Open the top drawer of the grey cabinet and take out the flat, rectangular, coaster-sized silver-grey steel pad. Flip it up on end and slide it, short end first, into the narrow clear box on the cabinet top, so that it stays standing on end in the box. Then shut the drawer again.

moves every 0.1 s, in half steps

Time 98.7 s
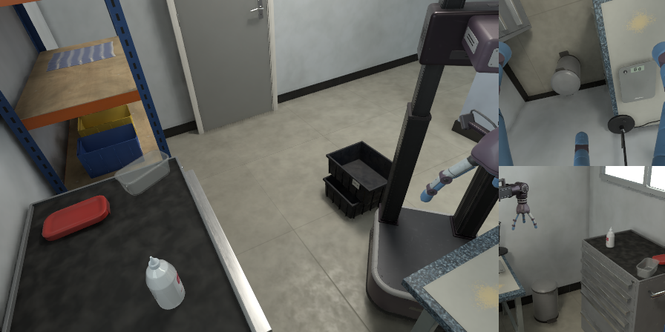C538 R591599340500600500594500467142t500418647i571541647m429541647e606538360

hold
R496500502499504499500t500506500i495497500m505497500
R486500506497512495500t500512500i490494500m510494500
R471498511492526488500t500511500i490494500m510494500
R454496518486542480500t500509499i491495499m509495499
R440494524482554475500t500506500i491495500m509495500
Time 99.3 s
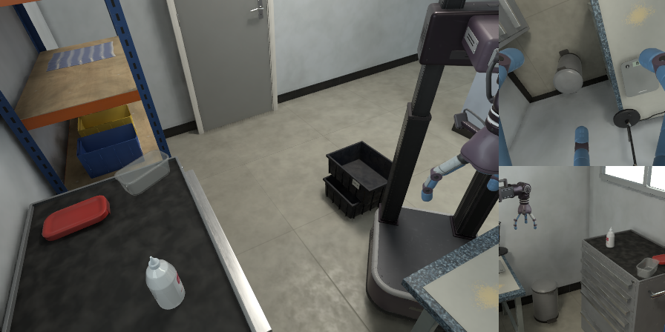C538 R588599341505600497590494457121t500431647i559534647m441534647e601538363

R432490528477562471500t500505500i490495500m510495500
R429486528476566470500t500506500i490494500m510494500
R426482528476568470500t500507500i490494500m510494500
R424478528476568470500t500508500i490494500m510494500
R422476530476568470500t500508500i496498500m504498500
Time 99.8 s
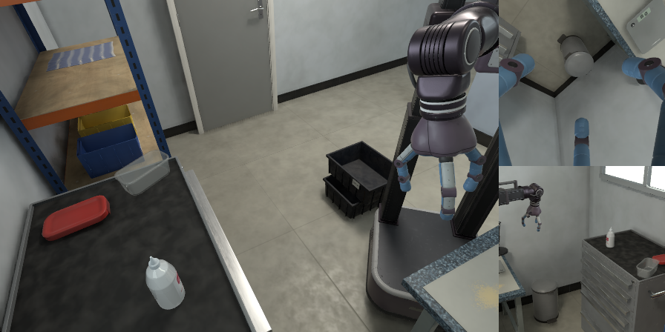C538 R574596346518595476561470427092t500441647i544526647m456526647e583538377

R422472530474568472500t500508500i496498500m504498500
R421468531474568472500t500508500i496498500m504498500
R418466531474568472500t500508500
R417464533474568469500t500503500i491495499m509495499
R414462536474568469500t500515497i478487494m522487494
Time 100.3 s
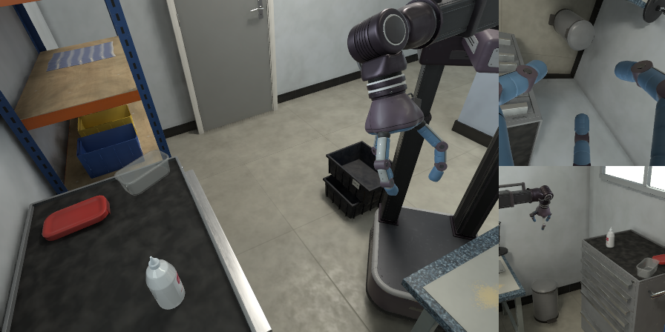C538 R559590351519585452516449416074t500453647i538522647m462522647e569538394

R414460539474568469500t500504499i497498499m503498499
R413458540473568470500t500499500i507504501m493504501
R413456543473566470500
R410456546473566467500t500497501
R409456550473566467500
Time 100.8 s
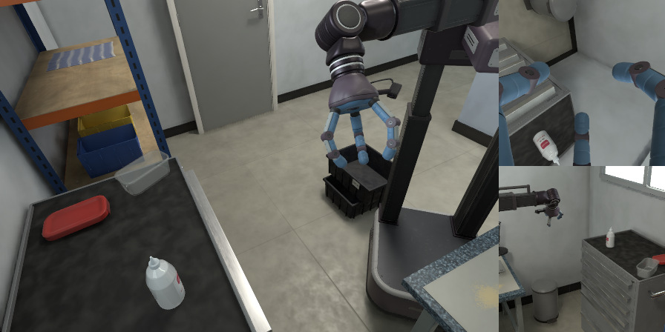C538 R542582358509572431468437430072t500455646i538522646m462522646e560538410

R409456553471566466500
R408456557471566466500
R408456560471564466500
R407456562470564465500
R407458565470562465500
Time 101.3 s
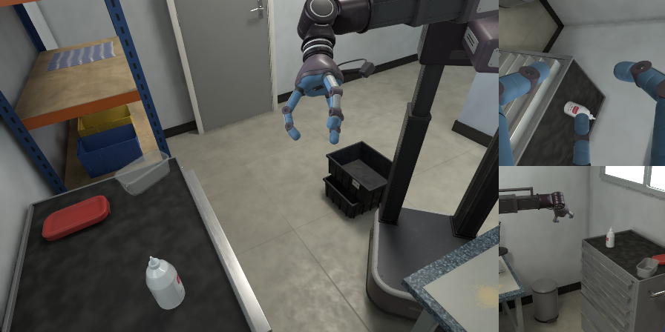C538 R524573369491558419430439464073t500455647i538522646m462522646e554538425

R406460569470562465500
R408462573468562463500
R408462576468562463500
R408464579465562464500
R408468581465562464500
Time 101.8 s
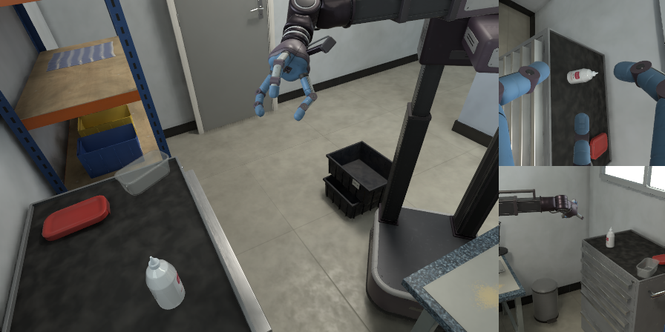C538 R505566383469545416411456509073t500455647i538522646m462522646e549538438

R408470584465560464500
R411472587464560465500
R411474590464560465500
R413476591461560465500
R412478593460558467500
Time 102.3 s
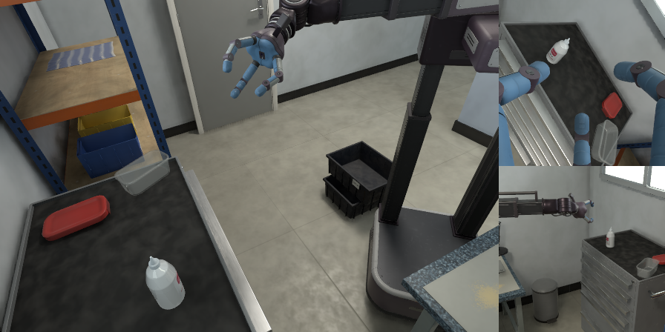C538 R487560400446536424416485552073t500455647i538522646m462522646e545538448

R413480594459558468500
R413482597457558470500
R415482598457558470500
R416484599455558473500
R415484601453558474500
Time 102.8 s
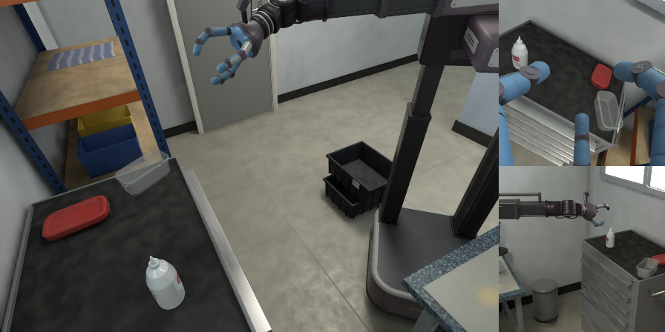C538 R470556419427530439442520579073t500455647i538522646m462522646e540538457

R420486595455556478500
R430488585459550482500
R446490567468538488500
R466494544478526491500
R480496525
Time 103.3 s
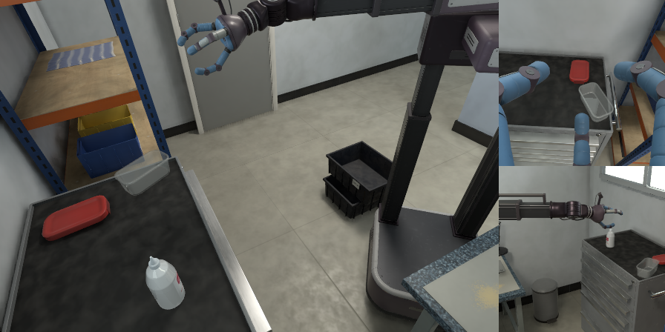C538 R456554435414526456471546584073t500455647i538522646m462522646e534538461

hold
hold
R500498500500502500500
hold
hold
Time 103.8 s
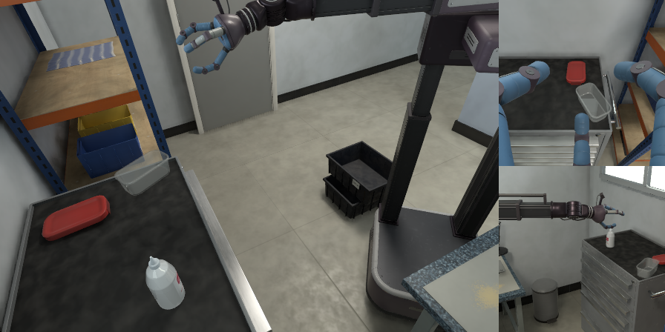C538 R455554436413526458474548584073t500455647i538522646m462522646e534538461

hold
R499502499
R500506500e499506501
R500514500e499514501
R500524500e500524500
R500532500e500534500
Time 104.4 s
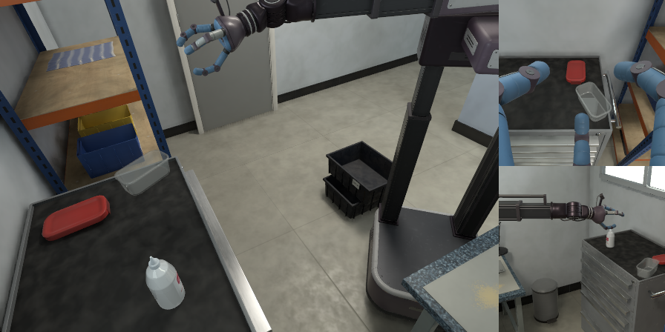C538 R455555436413526459475548584073t500455647i538522646m462522646e534539461

R500542500e500542500
R500550500e500550500
R500558500e500556500
R500566500e497560500
R500574500e497562500
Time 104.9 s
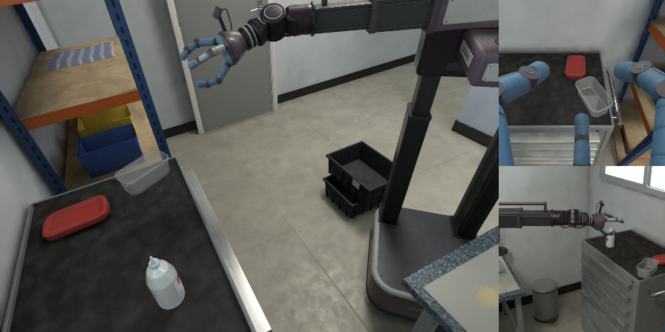C538 R455564436413526459475548584073t500455647i538522646m462522646e534549461

R500574500e497562500
R500572500e499562499
R500570500e499562499
R500570500e499562499
R500568500e500562500
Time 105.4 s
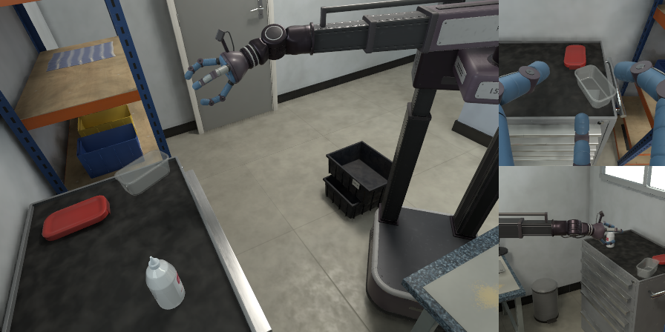C538 R455578436413528459475548584073t500455647i538522646m462522646e534561461

R500568500e500562500
R500566500e500562500
R500566500e500562500
R500568500e500562500
R500568500e500562500
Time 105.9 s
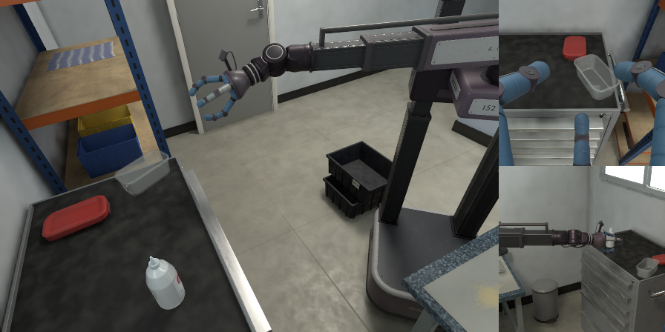C538 R455591436413528459475548584073t500455647i538522646m462522646e534574461

R501570499e500562500
R501570499e500562500
R501570499e499562499
R500566500e500562500
R500568500e499562501
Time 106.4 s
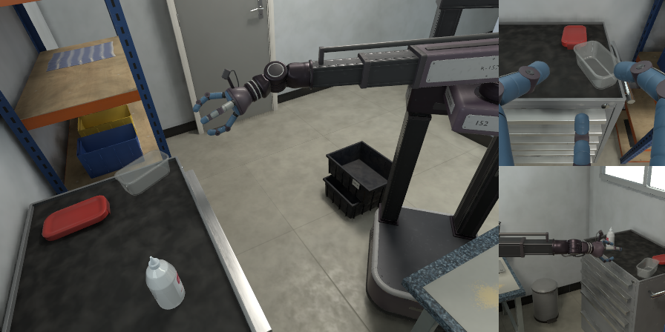C538 R455603436413528459475548584073t500455647i538522646m462522646e534586461

R500568500e499562501
R500568500e499562501
R500568500e497562500
R500568500e499562501
R500568500e499562501
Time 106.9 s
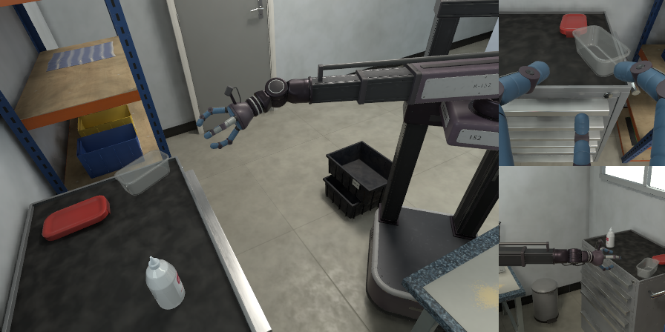C538 R455614436413528459475548584073t500455647i538522646m462522646e534599461

R500568500e499562501
R500570500e497562500
R500568500e499562501
R500568500e499562501
R500566500e500562500
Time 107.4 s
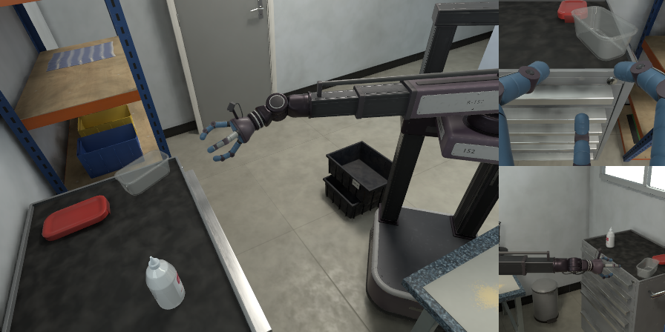C538 R455628436413528459475548584073t500455647i538522646m462522646e534611461

R500568500e499562499
R500568500e499562499
R500568500e499562499
R499568499e500562500
R499566499e500562500
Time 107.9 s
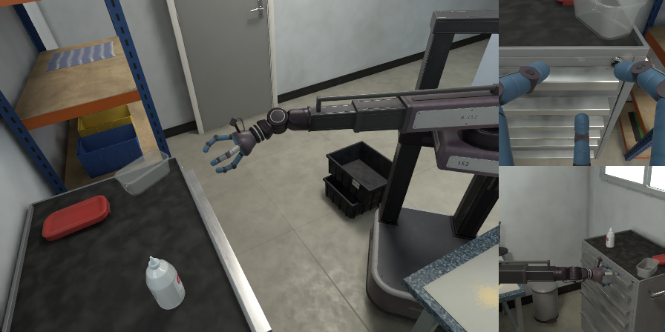C538 R455641436413528459475548584073t500455647i538522646m462522646e534624461

R500564500e500562500
R500558500e501562501
R500550500e501556501
R500540500e501544501
R500528500e500532500
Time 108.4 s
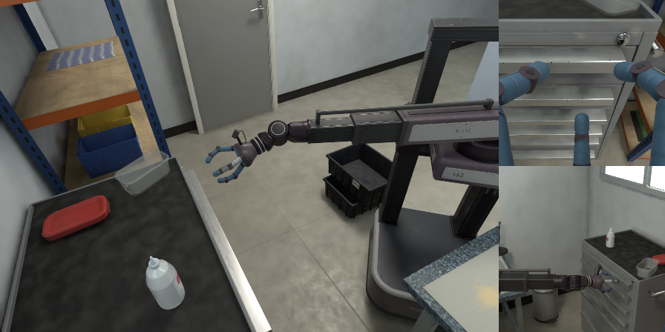C538 R455651436413526459475548584073t500455647i538522646m462522646e534635461

R500518500e500520500
hold
hold
hold
hold
R486500485
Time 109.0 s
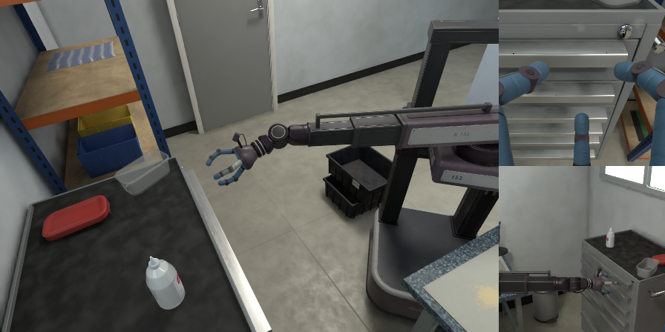C538 R455654436413526459475548584073t500455647i538522646m462522646e534637461

R472500472
R457500456
R449500449
R445500445
R445500445
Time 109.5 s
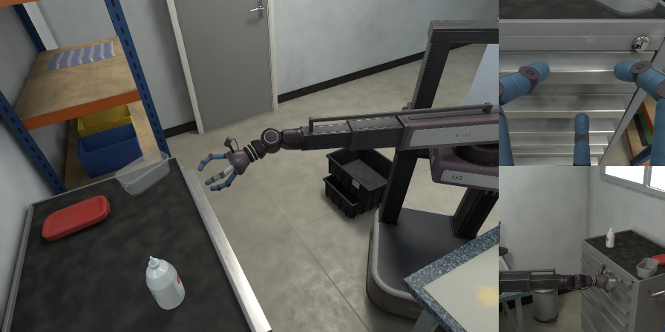C538 R448654429413526459475548584073t500455647i538522646m462522646e527637455

R451500453
R461500462
hold
hold
R496498496
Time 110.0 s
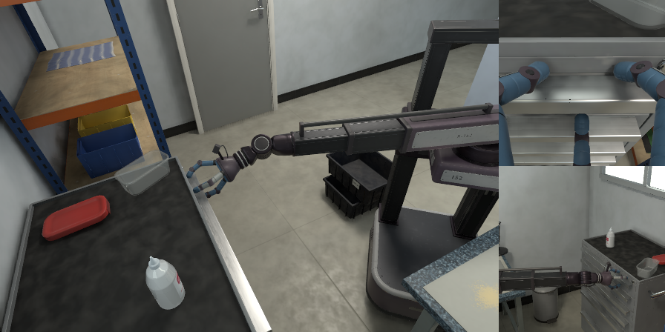C538 R441654422413526459475548584073t500455647i538522646m462522646e520637449

hold
hold
R500500500
Ri491495500m509495500
Ri491495504m509495504
Ri491495503m518490496
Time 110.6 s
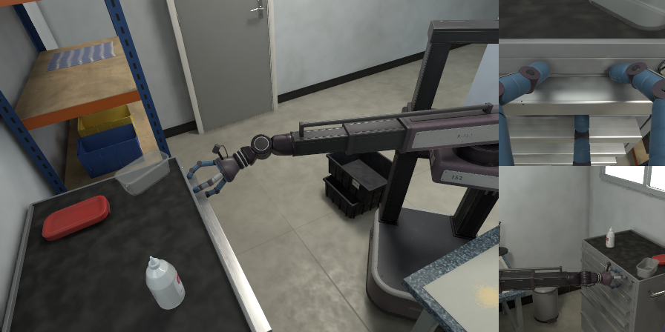C538 R441654422413526458474548584067t500456647i535520647m465520647e519637449

Rt500512500i491495503m520488493
Rt500514504i503501497m520488492
Rt500513504i488492497m518489490
Rt500515502i490493501m518490490
Rt500516501i491495502m518489490
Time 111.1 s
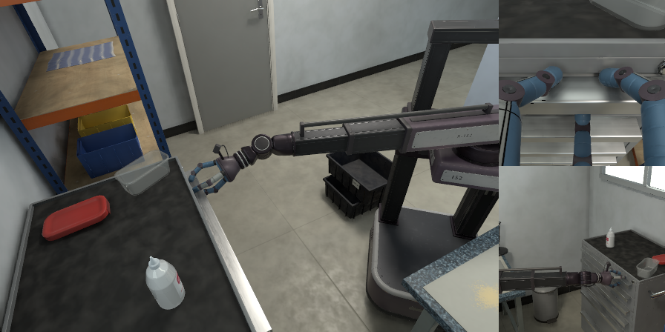C538 R441653422413526458474548584037t500470650i523513648m480513645e520638449

Rt500517500i489494500
Rt500519497i486493497
Rt500525492i486493497
R495504503t500531485i485494496
Rt500534479i482494493
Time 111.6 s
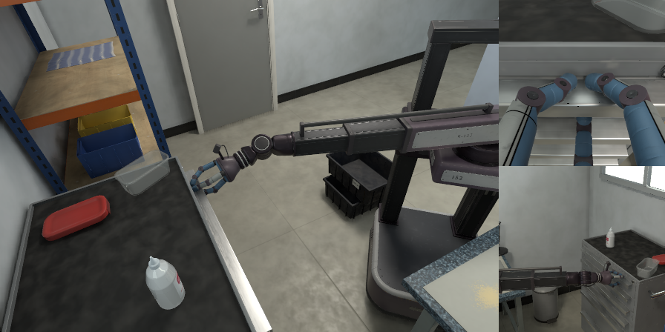C538 R441653421413525457473549583020t500485651i513505649m480515645e520637449

Rt500530480i480495490
Rt500527480i480497488
R503512511
R512512516t500498500i500502499
R525512523t500497501i500503499
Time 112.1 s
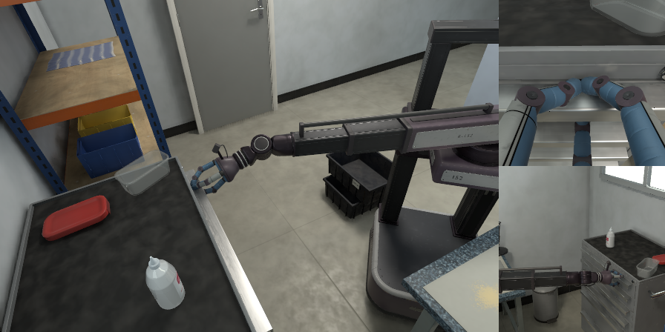C538 R441652421413524458474549583012t500490647i508502646m479511645e519637448

R540512528t500497501i500502500
R555508528t500502499i497505500
R577508537t500507497i495507500
R597508547t500511496i493510500
R615508558
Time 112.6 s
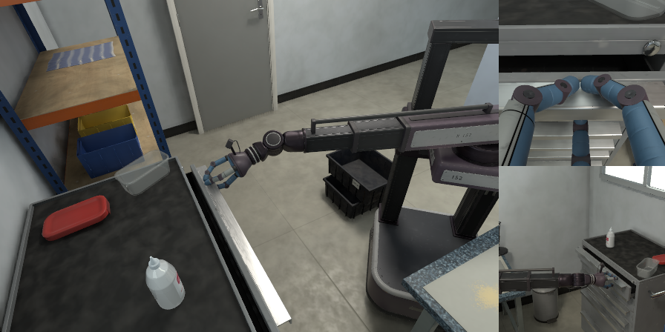C538 R452652427412524458474549583013t500489648i509503647m479510645e529637453

R628508564
R634508569t500505498i496502500
R636510571t500506497i494503499
R637510569t500508496i493504499
R635508568t500511495i491505498
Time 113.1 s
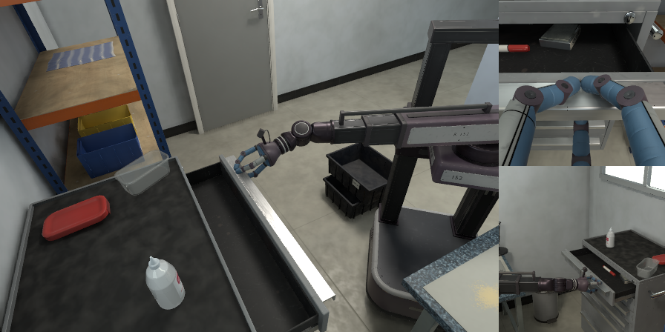C538 R477652439413524458474549583013t500490647i509503647m479511645e553637463

R635508568t500513494i489506497
R634510566t500514493i488507496
R625510564
R612510558
R585510544
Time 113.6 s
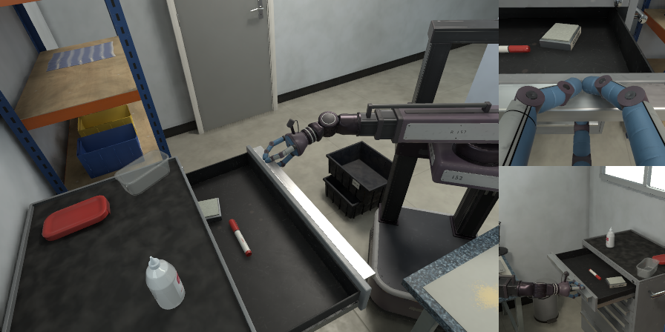C538 R501652450412524458474549583012t500492647i509504647m480512645e578637472

R555510531
hold
hold
hold
hold
R522510514
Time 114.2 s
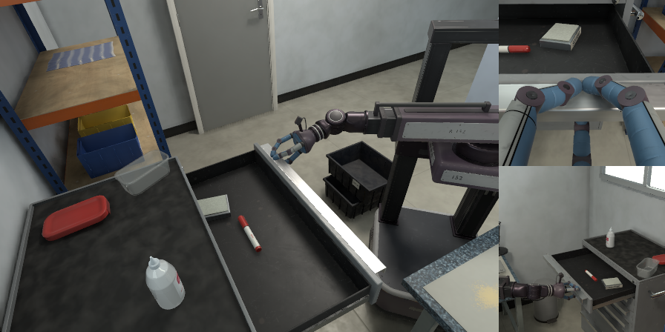C538 R506652453412524458474549583012t500492647i509504647m480512645e584637474

R541510523
R557510529
R558510531
R541510523
hold
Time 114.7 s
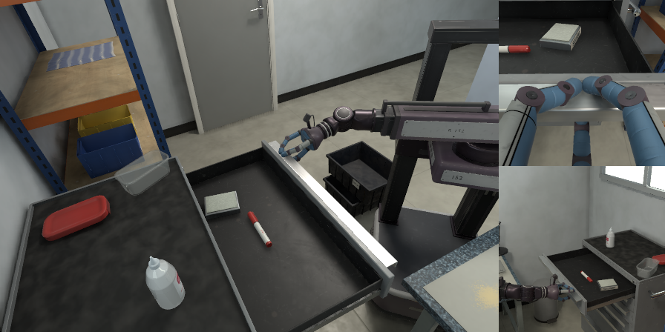C538 R514652457412524458474549583012t500492647i509504647m480512645e592637477

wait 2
R502510504
hold
Rt500501500i499500500m514492493
R503510505t500501500m505497498
R506510505t500499500i500501500m500501500
